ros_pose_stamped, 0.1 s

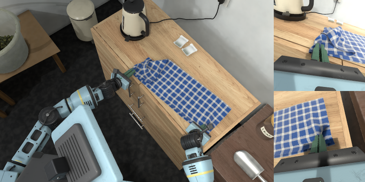R 493 -598 530, 57 -43 -71, -61 -79 -1, 2. L 774 -191 528, 78 -54 -32, -57 -82 0, 4. Camera 121 -319 1767, 39 7 -92, 12 -99 -2
right_pose: {position: {x: 0.4925, y: -0.5978, z: 0.5299}, orientation: {x: 0.875, y: -0.297, z: 0.364, w: 0.119}}
right_gripper: {position: 0.0021}
left_pose: {position: {x: 0.7744, y: -0.1909, z: 0.5277}, orientation: {x: 0.775, y: -0.240, z: 0.557, w: 0.175}}
left_gripper: {position: 0.0045}

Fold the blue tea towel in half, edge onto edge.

right_pose: {position: {x: 0.4902, y: -0.6027, z: 0.5269}, orientation: {x: 0.875, y: -0.299, z: 0.358, w: 0.127}}
right_gripper: {position: 0.0000}
left_pose: {position: {x: 0.7804, y: -0.1844, z: 0.5247}, orientation: {x: 0.779, y: -0.235, z: 0.558, w: 0.165}}
left_gripper: {position: 0.0000}
